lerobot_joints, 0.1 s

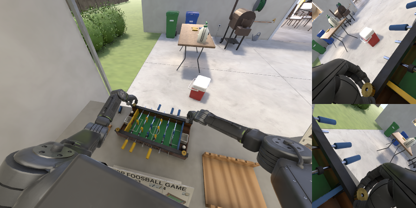R joints 67 19 -102 67 43 -35 54, 604 -44 100, -1 0 -100, 93 38 -1, 18, tips 12 23 104, 20 52 105, 5 54 105, -8 36 47, -18 36 43. L joints 26 29 0 60 45 -58 -34, 588 406 103, -1 0 -100, -97 24 1, 24, tips 12 -21 105, 20 -58 105, 4 -57 106, -8 -36 47, -18 -35 43. Torso joints 859. Base. Camera 128 31 747, 62 24 -75, 36 -93 0
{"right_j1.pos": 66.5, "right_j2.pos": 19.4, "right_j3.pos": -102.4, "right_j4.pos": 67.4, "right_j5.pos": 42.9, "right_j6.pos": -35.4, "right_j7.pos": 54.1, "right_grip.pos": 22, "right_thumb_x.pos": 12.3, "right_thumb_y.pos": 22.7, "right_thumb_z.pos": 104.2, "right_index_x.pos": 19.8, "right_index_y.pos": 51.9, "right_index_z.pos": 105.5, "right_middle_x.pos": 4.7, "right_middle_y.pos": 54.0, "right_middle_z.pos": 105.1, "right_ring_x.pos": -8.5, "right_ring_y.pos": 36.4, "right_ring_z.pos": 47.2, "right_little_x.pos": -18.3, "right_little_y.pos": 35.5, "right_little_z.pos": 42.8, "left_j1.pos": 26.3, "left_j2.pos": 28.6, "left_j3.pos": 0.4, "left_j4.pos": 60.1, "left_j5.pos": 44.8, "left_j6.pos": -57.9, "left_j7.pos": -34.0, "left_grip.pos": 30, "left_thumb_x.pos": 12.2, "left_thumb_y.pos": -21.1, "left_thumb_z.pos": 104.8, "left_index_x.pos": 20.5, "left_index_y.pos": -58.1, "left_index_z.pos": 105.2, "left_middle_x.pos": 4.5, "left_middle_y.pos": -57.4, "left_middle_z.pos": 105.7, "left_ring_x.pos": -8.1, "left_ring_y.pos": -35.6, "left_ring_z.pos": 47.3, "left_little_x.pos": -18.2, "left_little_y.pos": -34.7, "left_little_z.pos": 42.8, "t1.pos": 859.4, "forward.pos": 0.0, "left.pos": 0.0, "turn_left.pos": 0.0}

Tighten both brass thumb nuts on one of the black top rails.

{"right_j1.pos": 66.5, "right_j2.pos": 19.5, "right_j3.pos": -102.4, "right_j4.pos": 67.4, "right_j5.pos": 42.9, "right_j6.pos": -35.4, "right_j7.pos": 54.1, "right_grip.pos": 4, "right_thumb_x.pos": 12.3, "right_thumb_y.pos": 35.6, "right_thumb_z.pos": 100.2, "right_index_x.pos": 18.1, "right_index_y.pos": 41.9, "right_index_z.pos": 101.8, "right_middle_x.pos": 5.4, "right_middle_y.pos": 46.5, "right_middle_z.pos": 102.0, "right_ring_x.pos": -8.7, "right_ring_y.pos": 35.7, "right_ring_z.pos": 46.8, "right_little_x.pos": -17.9, "right_little_y.pos": 35.1, "right_little_z.pos": 42.8, "left_j1.pos": 22.1, "left_j2.pos": 20.6, "left_j3.pos": 4.1, "left_j4.pos": 70.8, "left_j5.pos": 10.7, "left_j6.pos": -58.8, "left_j7.pos": 11.5, "left_grip.pos": 48, "left_thumb_x.pos": 12.3, "left_thumb_y.pos": -13.5, "left_thumb_z.pos": 104.8, "left_index_x.pos": 20.5, "left_index_y.pos": -65.2, "left_index_z.pos": 105.3, "left_middle_x.pos": 4.5, "left_middle_y.pos": -65.0, "left_middle_z.pos": 105.6, "left_ring_x.pos": -8.1, "left_ring_y.pos": -34.5, "left_ring_z.pos": 50.8, "left_little_x.pos": -18.2, "left_little_y.pos": -34.7, "left_little_z.pos": 44.2, "t1.pos": 859.4, "forward.pos": 0.0, "left.pos": 0.0, "turn_left.pos": 0.0}
